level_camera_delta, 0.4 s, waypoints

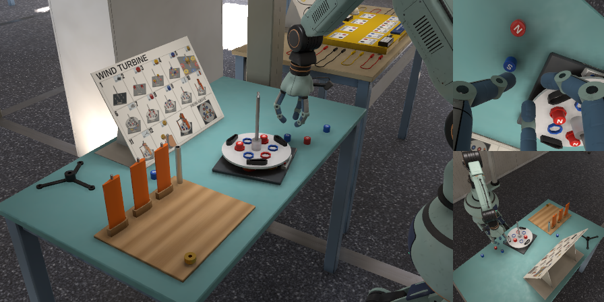R 197 619 1256, -7 100 3, -51 -1 -86, 33, tips 0 -25 147, 21 12 146, -21 12 147. Base. Camera 713, 0 50 86, 100 0 0

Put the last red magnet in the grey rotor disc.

R548537514508500499501t500500500i500501500m500501500
